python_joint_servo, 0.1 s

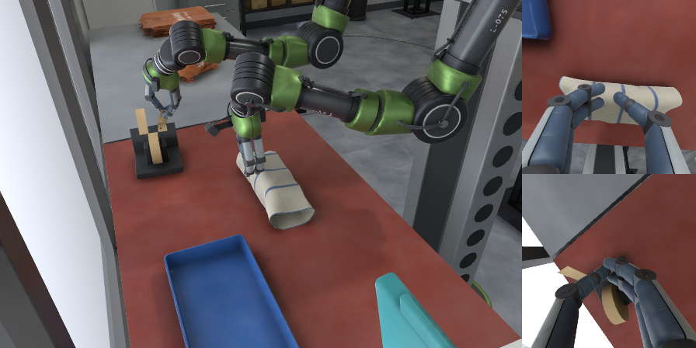R joints -3 18 89 -39 -71 -150, 637 -301 129, 1 -32 -95, -85 50 -18, 0, tips 0 -6 146, 12 1 147, -12 4 148. L joints -17 13 97 39 -97 116, 514 21 113, -3 1 -100, -1 -100 0, 12, tips 0 15 146, 12 -14 147, -12 -14 147. Torso joints 649. Base. Camera 752 764 635, -27 -77 -57, -93 36 -4
right.servo_j([-0.054, 0.317, 1.546, -0.680, -1.236, -2.615])
right.gripper.move(0.000)
right.move_thumb(0.000, -0.006, 0.146)
right.move_index(0.012, 0.001, 0.147)
right.move_middle(-0.012, 0.004, 0.148)
left.servo_j([-0.289, 0.232, 1.691, 0.675, -1.691, 2.025])
left.gripper.move(0.012)
left.move_thumb(0.000, 0.015, 0.146)
left.move_index(0.012, -0.014, 0.147)
left.move_middle(-0.012, -0.014, 0.147)
torso.move(0.649)
base.move(0.000, 0.000, 0.000)

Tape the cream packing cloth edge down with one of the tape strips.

right.servo_j([-0.079, 0.304, 1.557, -0.717, -1.233, -2.603])
right.move_thumb(0.000, 0.001, 0.143)
right.move_index(0.012, -0.005, 0.144)
right.move_middle(-0.012, -0.003, 0.144)
left.move_thumb(0.000, 0.016, 0.146)
left.move_index(0.012, -0.014, 0.146)
left.move_middle(-0.012, -0.014, 0.146)
